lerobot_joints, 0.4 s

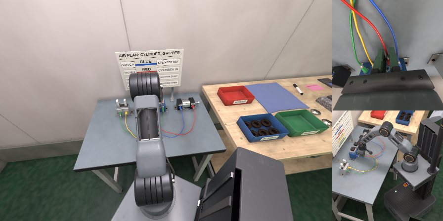R joints 58 40 100 0 36 -1, 318 -416 51, 4 -7 -100, 84 54 0, 13. Torso joints 512. Base. Head -65 46. Camera -26 93 722, 29 -63 -72, -91 -42 0
{"j1.pos": 58.2, "j2.pos": 40.3, "j3.pos": 99.5, "j4.pos": -0.2, "j5.pos": 35.7, "j6.pos": -1.0, "grip.pos": 13, "t1.pos": 512.4, "forward.pos": 0.0, "left.pos": 0.0, "turn_left.pos": 0.0, "pan.pos": -65.2, "tilt.pos": 45.8}

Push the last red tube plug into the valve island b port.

{"j1.pos": 59.5, "j2.pos": 42.2, "j3.pos": 95.9, "j4.pos": 0.0, "j5.pos": 37.4, "j6.pos": -2.5, "grip.pos": 1, "t1.pos": 512.4, "forward.pos": 0.0, "left.pos": 0.0, "turn_left.pos": 0.0, "pan.pos": -65.2, "tilt.pos": 45.8}
